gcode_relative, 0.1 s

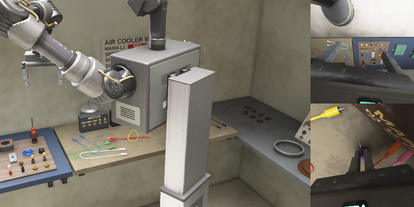R 427 -498 19, 0 0 -100, 35 -94 0, 12. L 358 301 506, 0 0 -100, 64 77 0, 110. Base. Camera -737 1063 969, 55 -74 -39, -80 -60 2

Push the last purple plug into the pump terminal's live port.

T1 G91 G1 X0.0 Y0.0 Z0.0 A0.0 B0.0 C0.0 S7.6
